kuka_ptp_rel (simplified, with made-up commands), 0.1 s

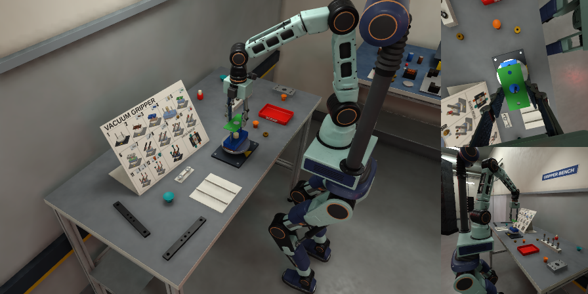R joints -32 8 -4 112 1 60 -63, 388 193 1032, 0 1 -100, -100 -1 0, 55. Torso joints 330. Base. Camera -167 1172 1857, 41 -63 -65, -84 -54 0

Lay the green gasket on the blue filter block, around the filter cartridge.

PTP_REL {A1 0.26, A2 0.45, A3 -0.09, A4 0.74, A5 0.06, A6 -1.20, A7 -0.38}
GRIP(45.7)
